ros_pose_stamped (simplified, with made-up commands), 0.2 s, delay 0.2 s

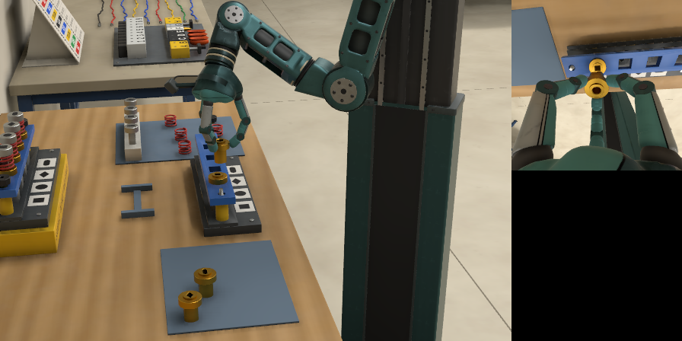R 180 -313 1014, 1 1 -100, -100 6 -1, 34, tips 0 -25 152, 22 13 152, -23 13 152. Base. Camera 1592 364 1627, -84 -36 -40, -38 92 -1
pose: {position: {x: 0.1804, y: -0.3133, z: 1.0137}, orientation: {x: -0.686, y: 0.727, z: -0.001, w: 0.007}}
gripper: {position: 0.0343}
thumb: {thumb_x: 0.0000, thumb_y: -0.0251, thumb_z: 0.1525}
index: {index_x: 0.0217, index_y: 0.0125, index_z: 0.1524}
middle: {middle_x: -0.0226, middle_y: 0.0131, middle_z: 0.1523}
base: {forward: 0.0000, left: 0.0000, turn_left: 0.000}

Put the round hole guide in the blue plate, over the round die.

pose: {position: {x: 0.1258, y: -0.3528, z: 0.9855}, orientation: {x: -0.678, y: 0.735, z: 0.000, w: 0.000}}
gripper: {position: 0.0197}
thumb: {thumb_x: 0.0000, thumb_y: -0.0134, thumb_z: 0.1479}
index: {index_x: 0.0074, index_y: 0.0040, index_z: 0.1459}
middle: {middle_x: -0.0083, middle_y: 0.0044, middle_z: 0.1456}
base: {forward: -0.0001, left: 0.0000, turn_left: 0.000}
